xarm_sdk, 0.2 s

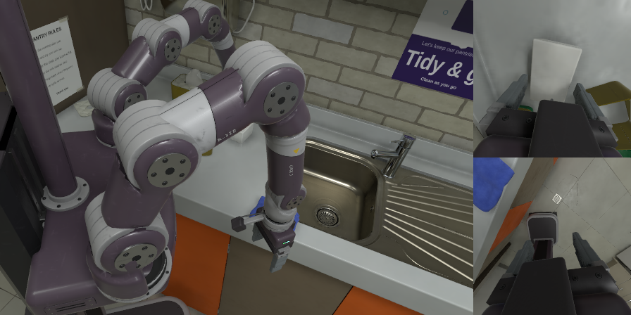R 361 -128 141, 0 1 -100, 16 -99 -1, 80. L 461 506 87, 12 11 -99, -72 -67 -16, 94. Base. Camera 93 -509 833, 28 69 -67, 95 -28 11
right.set_servo_cartesian([360.5, -128.5, 141.1, -179.6, -0.3, 9.0])
right.set_gripper_position(721)
left.set_servo_cartesian([461.2, 506.2, 87.2, -170.6, -0.1, -47.2])
left.set_gripper_position(850)
base.move(0.0, 0.0, 0.0)

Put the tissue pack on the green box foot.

right.set_servo_cartesian([360.9, -127.7, 141.0, -179.6, -0.2, 9.0])
left.set_servo_cartesian([462.2, 506.7, 71.8, -170.1, -0.1, -47.1])
base.move(0.0, 0.2, 0.0)
